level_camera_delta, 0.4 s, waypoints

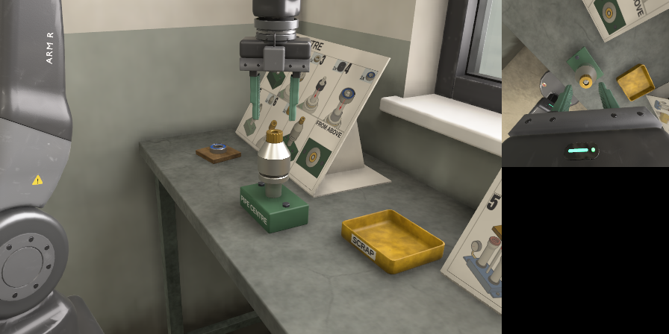R 40 229 775, 0 100 0, 99 0 -11, 50. Base. Camera 425, 0 39 92, 100 0 0

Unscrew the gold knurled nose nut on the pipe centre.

R501514499500544501500 B500500500
